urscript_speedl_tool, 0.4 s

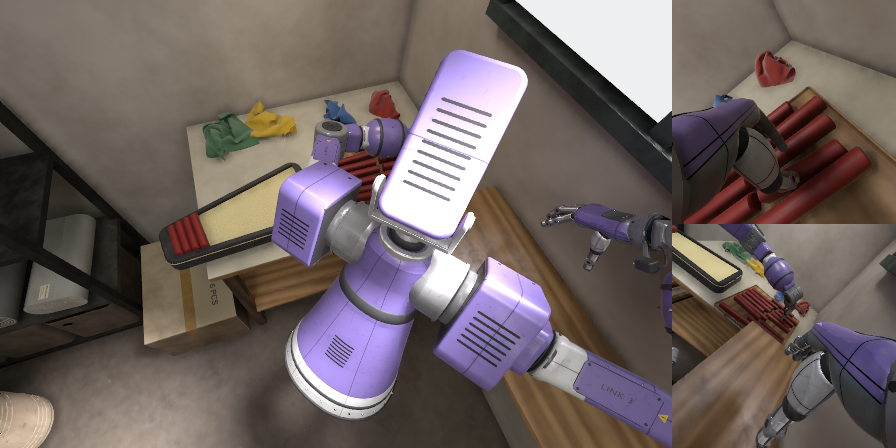R 500 633 325, 0 100 0, -43 0 90, 96, tips 15 -12 123, 21 106 124, 4 106 125, -13 107 122. L 249 948 855, 0 100 1, 23 1 -97, 18, tips 15 -24 124, 15 -70 125, 6 -43 74, -10 -40 66. Base. Camera 1006, 0 86 51, 100 0 0

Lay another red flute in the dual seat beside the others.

speedl(in_tool([0.000, 0.000, 0.000, 0.00, 0.00, 0.00]), a=5) # right
rq_move(0) # right
set_thumb([0.000, 0.000, 0.000]) # right
set_index([0.000, 0.000, 0.000]) # right
set_middle([0.000, 0.000, 0.000]) # right
set_ring([0.000, 0.000, 0.000]) # right
speedl(in_tool([-0.001, -0.002, 0.008, 0.00, 0.00, 0.00]), a=5) # left
rq_move(215) # left
set_thumb([0.000, -0.008, -0.003]) # left
set_index([0.000, 0.007, -0.002]) # left
set_middle([0.000, 0.000, 0.000]) # left
set_ring([0.000, 0.000, 0.000]) # left
set_base([0.000, 0.000, 0.000])
